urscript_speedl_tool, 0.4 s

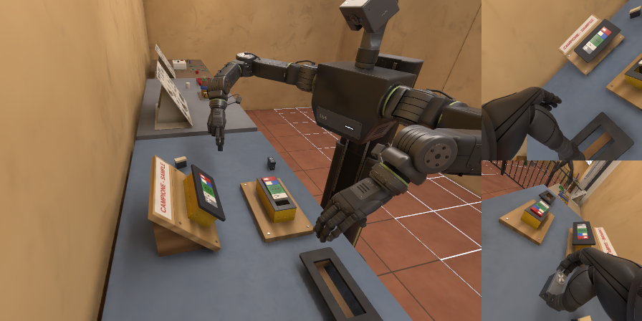R -59 423 853, -1 100 1, 1 1 -100, 39, tips 13 12 104, 20 64 105, 5 63 105, -8 35 48, -18 35 43. L 215 362 363, 0 100 0, 98 -1 21, 81, tips 13 10 103, 18 -89 104, 3 -90 105, -11 -90 102, -24 -88 86. Base. Camera 539, 2 51 86, 100 -4 0

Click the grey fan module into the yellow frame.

speedl(in_tool([0.103, 0.108, -0.019, 0.00, 0.00, 0.61]), a=5) # right
rq_move(180) # right
set_thumb([0.000, 0.000, 0.000]) # right
set_index([0.000, 0.000, 0.000]) # right
set_middle([0.000, 0.000, 0.000]) # right
set_ring([0.000, 0.000, 0.000]) # right
set_little([0.000, 0.000, 0.000]) # right
speedl(in_tool([0.000, 0.000, 0.000, 0.00, 0.00, 0.00]), a=5) # left
rq_move(0) # left
set_thumb([0.000, 0.000, 0.000]) # left
set_index([0.000, 0.000, 0.000]) # left
set_middle([0.000, 0.000, 0.000]) # left
set_ring([0.000, 0.000, 0.000]) # left
set_little([0.000, 0.000, 0.000]) # left
set_base([0.000, 0.000, 0.000])
